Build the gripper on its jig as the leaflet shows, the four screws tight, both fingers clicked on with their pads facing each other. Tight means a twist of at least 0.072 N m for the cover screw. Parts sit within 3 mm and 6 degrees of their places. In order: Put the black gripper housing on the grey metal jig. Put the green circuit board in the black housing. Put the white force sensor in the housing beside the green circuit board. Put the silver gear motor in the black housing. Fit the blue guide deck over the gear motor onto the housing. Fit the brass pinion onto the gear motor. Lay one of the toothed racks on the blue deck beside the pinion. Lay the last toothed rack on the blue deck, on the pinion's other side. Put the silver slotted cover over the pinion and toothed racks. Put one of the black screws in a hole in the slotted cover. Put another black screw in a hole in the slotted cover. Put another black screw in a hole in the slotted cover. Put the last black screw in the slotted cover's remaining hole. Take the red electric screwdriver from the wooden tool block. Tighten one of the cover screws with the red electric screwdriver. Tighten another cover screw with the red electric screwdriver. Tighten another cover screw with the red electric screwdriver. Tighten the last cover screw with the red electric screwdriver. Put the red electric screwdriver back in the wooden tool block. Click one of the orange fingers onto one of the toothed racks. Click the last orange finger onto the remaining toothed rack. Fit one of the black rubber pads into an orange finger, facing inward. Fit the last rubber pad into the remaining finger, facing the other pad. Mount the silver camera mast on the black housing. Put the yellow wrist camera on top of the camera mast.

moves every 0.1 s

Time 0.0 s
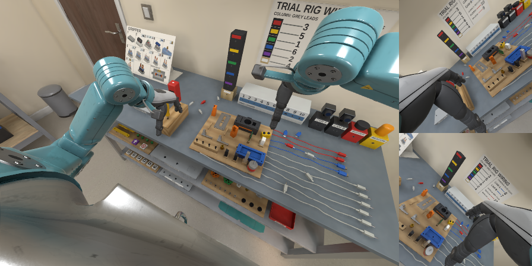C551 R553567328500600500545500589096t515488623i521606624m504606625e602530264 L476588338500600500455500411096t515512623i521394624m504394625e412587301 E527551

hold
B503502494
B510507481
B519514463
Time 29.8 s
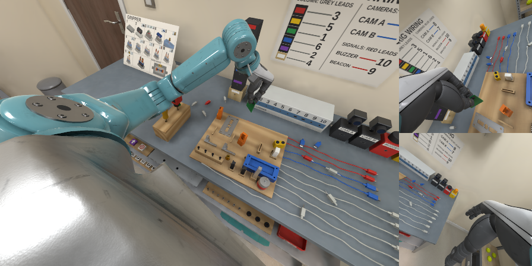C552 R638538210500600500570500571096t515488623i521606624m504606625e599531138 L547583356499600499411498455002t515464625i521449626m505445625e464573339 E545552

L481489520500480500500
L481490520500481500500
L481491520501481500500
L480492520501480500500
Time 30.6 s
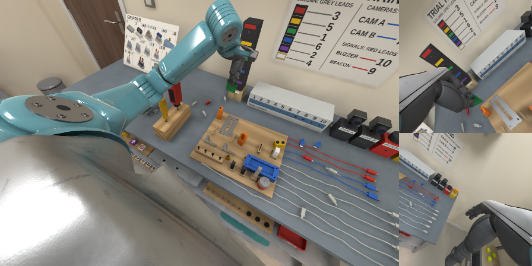C552 R638538210500600500570500571096t515488623i521606624m504606625e599531138 L530576373500600499451499413002t515464625i521449626m505445625e458569342 E545552

L478495518500480500500
L477495518500480501500
L477495518501480501500
L476496517501480500500
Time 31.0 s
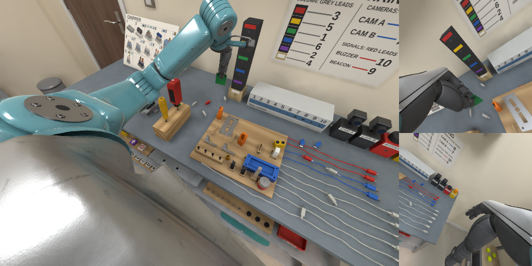C552 R638538210500600500570500571096t515488623i521606624m504606625e599531138 L520574381500600500478500402002t516464625i521449626m505445625e456567342 E545552

L476498516500481500500
L476498516500481501500
L476497516501480501500e487485506
L475497515501480500500e478476508
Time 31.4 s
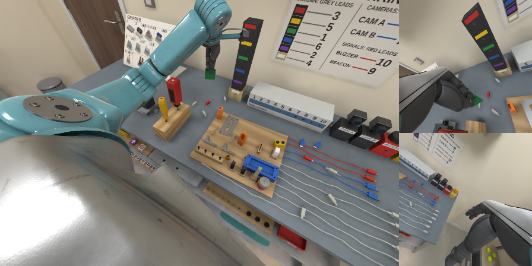C552 R638538210500600500570500571096t515488623i521606624m504606625e599531138 L511573387500600500503500400002t516464625i521449626m505445625e453564344 E545552

L474497514501481500500e477472508
L474498514500481500500e481473506
L474499514500480500500e484473505
L474499513500480500500e484475503
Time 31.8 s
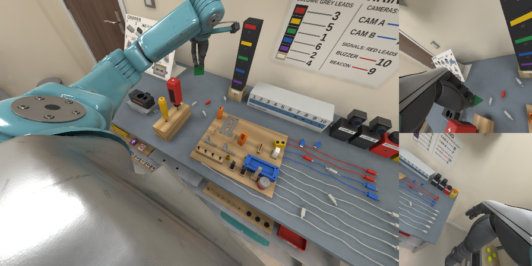C552 R638538210500600500570500571096t515488623i521606624m504606625e599531138 L499572393500600501535501406002t516464625i521449626m505445625e444553346 E545552

L473499512500480500500e486477502
L473499512500481500500e488478501
L473499511500481501500e491479501
L473499510501480501500e491479500
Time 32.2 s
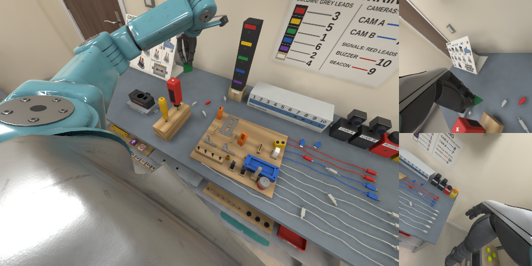C552 R638538210500600500570500571096t515488623i521606624m504606625e599531138 L487572398499600500560501420002t516464625i521449626m505445625e439543347 E545552

L473499510501480500500e493481500
L472499510500481500500e493483499
L471501509500482500500t502488496i500503498m500502499e494486499
L464501510500486500500e486491496
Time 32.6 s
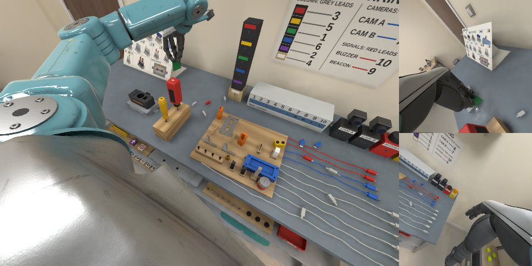C552 R638538210500600500570500571096t515488623i521606624m504606625e599531138 L475572402499600501581501441002t516464625i521449626m505445625e436536347 E545552

L456502511500492501500e479497493
L449505511500496501500e470499488
L446507511
L445511509
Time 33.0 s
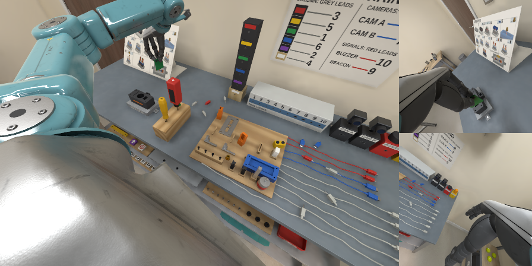C552 R638538210500600500570500571096t515488623i521606624m504606625e599531138 L455574407498600500585502448002t516464625i521449626m505445625e425535342 E545552

L446514508
L448520507
L451525507
L456532507
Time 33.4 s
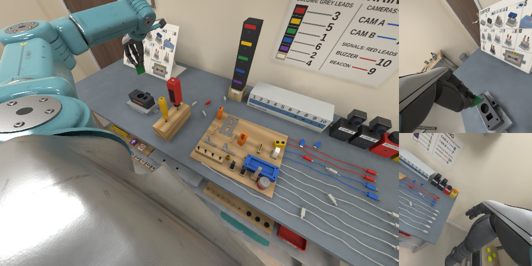C552 R638538210500600500570500571096t515488623i521606624m504606625e599531138 L435581410498600500585502447002t516464625i521449626m505445625e414535335 E545552

L462537506
L472538504
L481537502
L489533501
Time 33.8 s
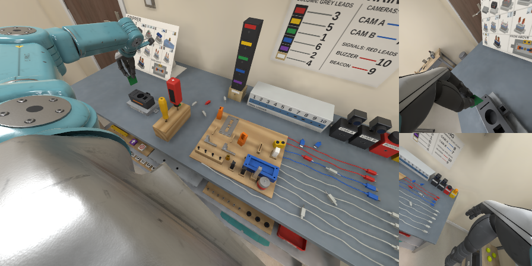C552 R638538210500600500570500571096t515488623i521606624m504606625e599531138 L420598412498600500585502447002t516464625i521449626m505445625e411536333 E545552

L495528501
L498520500
L499513500
L499507500
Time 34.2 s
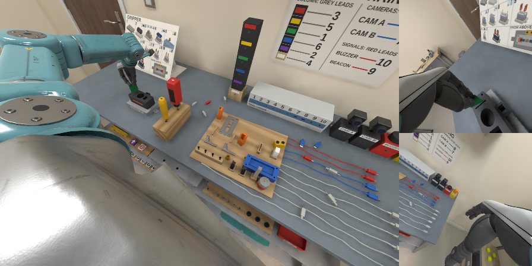C552 R638538210500600500570500571096t515488623i521606624m504606625e599531138 L418607412498600501585502447002t516464625i521449626m505445625e412538334 E545552

L500503500
L500501500
hold
hold
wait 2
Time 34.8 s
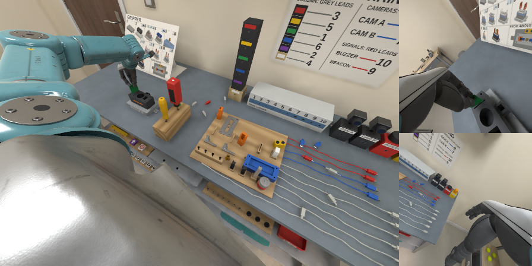C552 R638538210500600500570500571096t515488623i521606624m504606625e599531138 L418608412498600501585502447002t516464625i521449626m505445625e412538334 E545552

L499502501500498499500
L499505501500496498500
L499506501500495498500
L499505501500495498500
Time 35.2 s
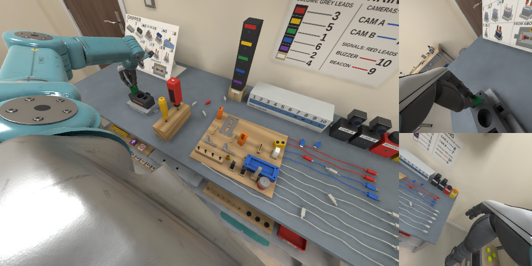C552 R638538210500600500570500571096t515488623i521606624m504606625e599531138 L418610412500600501587500451002t516464625i521449626m505445625e413539335 E545552

L499504501
L500503500
L500502500
L500502500
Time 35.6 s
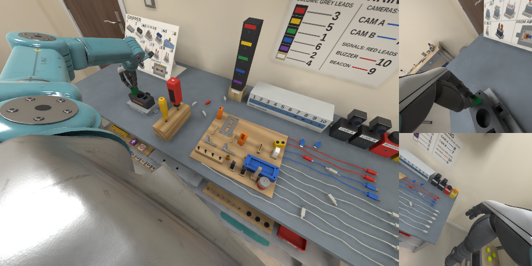C552 R638538210500600500570500571096t515488623i521606624m504606625e599531138 L417611413501600501589499454002t516464625i521449626m505445625e414539335 E545552

L499502500
L500503500
L500503500500499500500
hold
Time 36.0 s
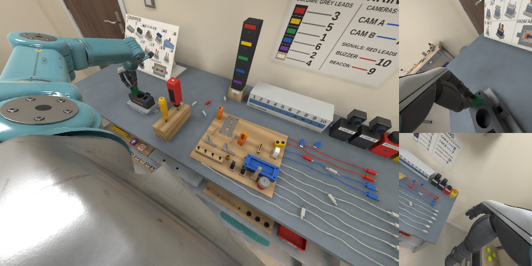C552 R638538210500600500570500571096t515488623i521606624m504606625e599531138 L417611413501600501589499454002t516464625i521449626m505445625e414540336 E545552

L500502500
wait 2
L500500500
L500499500
L500499500501499500500
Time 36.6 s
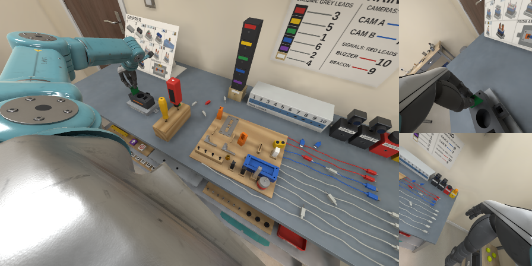C552 R638538210500600500570500571096t515488623i521606624m504606625e599531138 L417611413501600501589499455002t516464625i521449626m505445625e414540335 E545552

L500499499502498501500
L500500499502497501500
L499501499502497501500
L500502500501498501500
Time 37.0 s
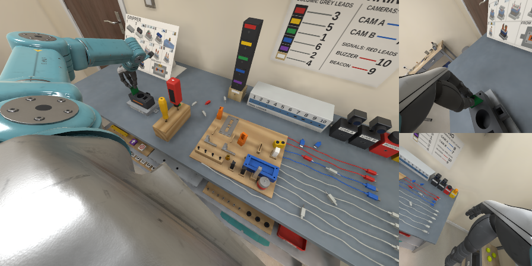C552 R638538210500600500570500571096t515488623i521606624m504606625e599531138 L417611413500600504591502458002t516464625i521449626m505445625e414540335 E545552

L500502500
L500502500
hold
L500501500
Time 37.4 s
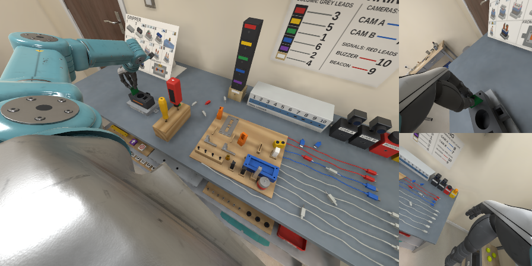C552 R638538210500600500570500571096t515488623i521606624m504606625e599531138 L417612413499600504591502458002t516464625i521449626m505445625e414540336 E545552

hold
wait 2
L500501500
L500503500
L500505500
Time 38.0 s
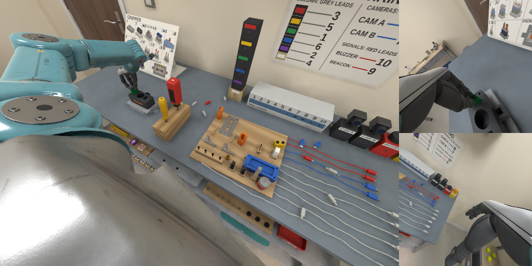C552 R638538210500600500570500571096t515488623i521606624m504606625e599531138 L417612413499600504591502458002t516464625i521449626m505445625e415540336 E545552

L500505500
L500505500
L500505500
L500505500
